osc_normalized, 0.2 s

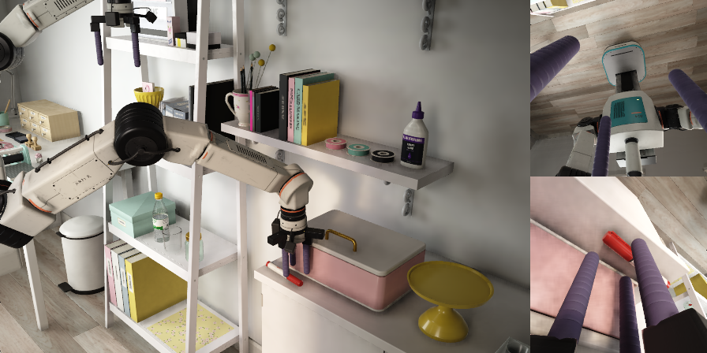R 638 -600 41, 7 -1 -100, -99 10 -7, 46. L 513 -44 536, 0 0 -100, 0 -100 0, 116. Camera -257 -1395 755, 66 67 -36, 71 -70 0

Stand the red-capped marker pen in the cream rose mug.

[0.000, -0.002, -0.026, 0.000, 0.000, 0.000, 0.20, 0.000, 0.000, 0.000, 0.000, 0.000, 0.000, -1.00]
